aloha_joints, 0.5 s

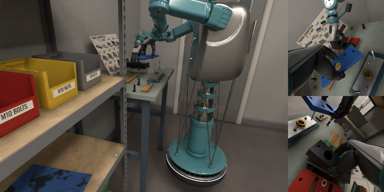R joints 63 37 -62 85 85 -63 -37, 523 -134 926, 1 -1 -100, 28 96 0, 51, tips 16 14 125, 24 79 125, 7 79 126. L joints 109 23 -113 122 52 -57 82, 417 0 1004, 0 0 -100, -84 55 0, 51, tips 15 -14 124, 21 -79 125, 4 -80 125. Torso joints 343. Base. Camera 286 1223 1210, 11 -92 -37, -99 -13 3
[1.907, 0.395, -1.966, 2.128, 0.911, -0.996, 1.435, 0.53, 0.015, -0.014, 0.124, 0.021, -0.079, 0.125, 0.004, -0.080, 0.125, 1.104, 0.642, -1.091, 1.485, 1.482, -1.102, -0.653, 0.53, 0.016, 0.014, 0.125, 0.024, 0.079, 0.125, 0.007, 0.079, 0.126, 0.343, 0.000, 0.000, 0.000]

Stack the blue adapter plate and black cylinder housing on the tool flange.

[1.854, 0.232, -1.919, 2.204, 0.873, -1.330, 1.834, 0.38, 0.016, -0.033, 0.121, 0.020, -0.067, 0.124, 0.004, -0.073, 0.124, 1.100, 0.639, -1.092, 1.479, 1.481, -1.098, -0.658, 0.37, 0.017, 0.035, 0.121, 0.023, 0.069, 0.124, 0.006, 0.069, 0.123, 0.347, 0.000, 0.000, 0.000]
